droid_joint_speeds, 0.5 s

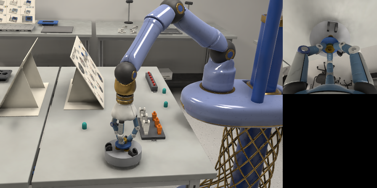R joints -18 51 25 83 -25 52 -81, 513 303 909, 0 0 -100, -66 75 0, 22, tips 0 -19 145, 17 9 145, -16 10 145. Torso joints 590. Base. Camera 621 1336 1526, -15 -91 -39, -99 14 4

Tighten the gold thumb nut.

[-0.28, -0.07, -0.45, 0.00, 0.45, -0.07, 1.70, 0.95, 0.000, 0.009, -0.002, -0.009, -0.004, -0.003, 0.010, -0.006, -0.006, 0.000, 0.000, 0.000, 0.000]
